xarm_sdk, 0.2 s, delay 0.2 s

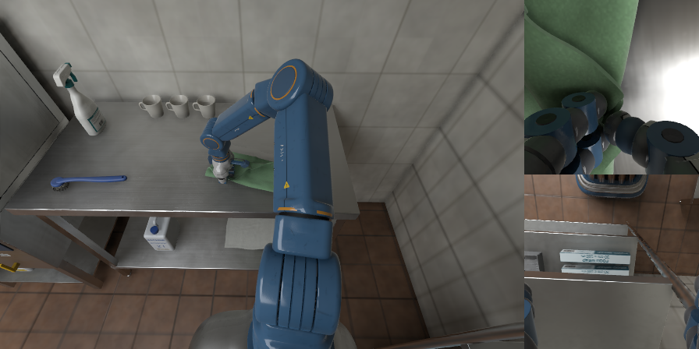R 379 11 1101, 0 0 -100, 0 100 0, 115, tips 0 -72 116, 15 70 117, -15 70 117. L -157 620 935, 1 11 -99, -13 -99 -11, 0, tips 0 6 112, 15 -13 120, -15 -12 120. Camera -21 75 1634, -1 62 -79, 100 1 0
right.set_servo_cartesian([378.8, 10.8, 1100.5, -180.0, 0.0, 180.0])
right.set_gripper_position(850)
right.move_thumb(0.0, -71.6, 115.8)
right.move_index(15.3, 70.5, 117.4)
right.move_middle(-15.3, 70.5, 117.4)
left.set_servo_cartesian([-156.8, 620.4, 934.6, -173.6, 0.0, -7.5])
left.set_gripper_position(0)
left.move_thumb(0.0, 6.1, 112.1)
left.move_index(15.5, -12.9, 120.4)
left.move_middle(-15.0, -11.9, 120.2)

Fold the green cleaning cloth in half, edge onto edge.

right.set_servo_cartesian([378.6, 10.9, 1100.6, -180.0, 0.0, 180.0])
left.set_servo_cartesian([-156.4, 620.4, 940.6, -173.6, 0.0, -7.4])
left.move_thumb(0.0, 4.4, 110.9)
left.move_index(15.5, -10.6, 119.3)
left.move_middle(-15.0, -9.4, 118.8)
